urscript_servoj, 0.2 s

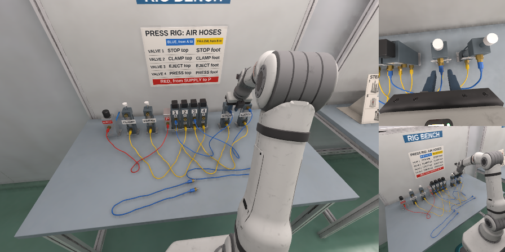R joints 17 22 95 11 39 -23, 663 -151 976, 42 0 -91, 0 -100 0, 28. Torso joints 390. Base. Head -6 40. Camera 8 141 1431, 76 -8 -64, -10 -99 0
servoj([0.2888, 0.3867, 1.6641, 0.1910, 0.6854, -0.4073])
rq_move(190)
set_torso([0.390])
set_base([0.000, 0.000, 0.0000])
set_head([-0.1029, 0.6969])

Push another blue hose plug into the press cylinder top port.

servoj([0.2979, 0.3117, 1.7407, 0.1333, 0.6715, -0.2799])
set_base([0.000, 0.000, 0.0005])
set_head([-0.1019, 0.6976])
